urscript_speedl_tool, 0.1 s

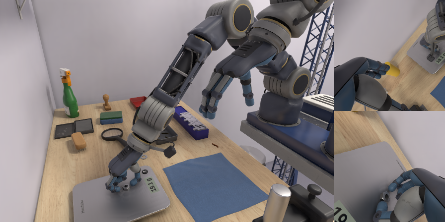R -108 418 423, 0 100 0, -85 0 -53, 15, tips 15 20 90, 14 59 91, 5 37 55, -8 35 50. L 113 151 358, 0 100 0, 93 0 38, 81, tips 13 10 103, 18 -89 104, 3 -89 105, -11 -90 102. Camera 436, 0 42 91, 100 -1 0

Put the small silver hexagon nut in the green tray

speedl(in_tool([0.002, 0.003, -0.085, 0.00, 0.00, 0.00]), a=5) # right
rq_move(202) # right
set_thumb([0.000, 0.000, 0.000]) # right
set_index([0.011, -0.014, 0.001]) # right
set_middle([0.000, 0.000, 0.015]) # right
set_ring([0.000, 0.004, 0.015]) # right
speedl(in_tool([0.000, 0.000, 0.000, 0.00, 0.00, 0.00]), a=5) # left
rq_move(0) # left
set_thumb([0.000, 0.000, 0.000]) # left
set_index([0.000, 0.000, 0.000]) # left
set_middle([0.000, 0.000, 0.000]) # left
set_ring([0.000, 0.000, 0.000]) # left
